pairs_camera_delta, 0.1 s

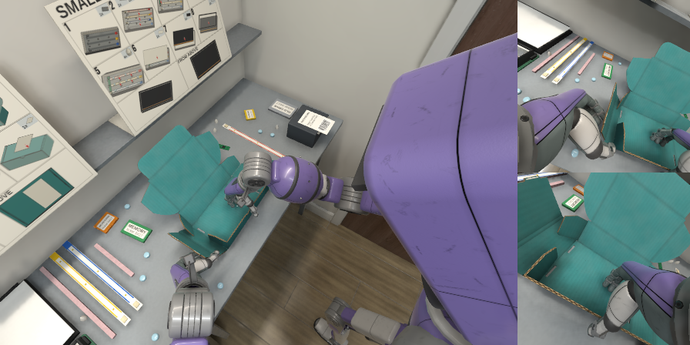R -45 109 816, 25 69 68, -79 -26 56, 72, tips 15 5 125, 21 93 125, 4 90 125, -12 87 122. L -134 207 664, 38 -20 90, 88 -22 -42, 44, tips 14 -17 124, 21 -76 126, 4 -77 125, -13 -77 121. Base. Camera 1620, 0 -56 -83

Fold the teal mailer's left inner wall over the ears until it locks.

R: position x=+6 y=+10 z=+9 rotation rx=-1.2 ry=+2.4 rz=-1.9 grip=-1 thumb thumb_x=+0 thumb_y=-2 thumb_z=-1 index index_x=+0 index_y=-5 index_z=+1 middle middle_x=+0 middle_y=-1 middle_z=+0 ring ring_x=+0 ring_y=-2 ring_z=+0 | L: position x=+3 y=+6 z=+2 rotation rx=+4.7 ry=-3.3 rz=+11.3 grip=-2 thumb thumb_x=+0 thumb_y=+0 thumb_z=+0 index index_x=+1 index_y=+3 index_z=-1 middle middle_x=+0 middle_y=+0 middle_z=+0 ring ring_x=+0 ring_y=+0 ring_z=+0 | base forward=+0 left=+0 turn_left=+0.0
